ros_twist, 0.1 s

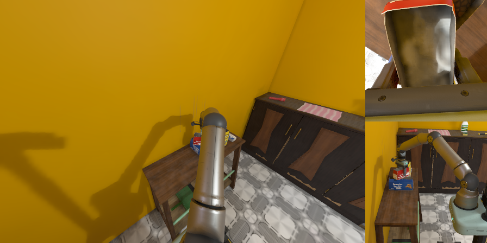R 498 -466 878, 0 0 -100, 71 -71 0, 65. Base. Camera 4 97 1536, 67 -50 -55, -60 -80 0

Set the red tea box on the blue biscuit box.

twist: {linear: {x: 0.001, y: 0.000, z: -0.055}, angular: {x: 0.00, y: 0.00, z: 0.00}}
gripper: {position: 0.059}
cmd_vel: {linear: {x: 0.000, y: 0.000}, angular: {z: 0.00}}
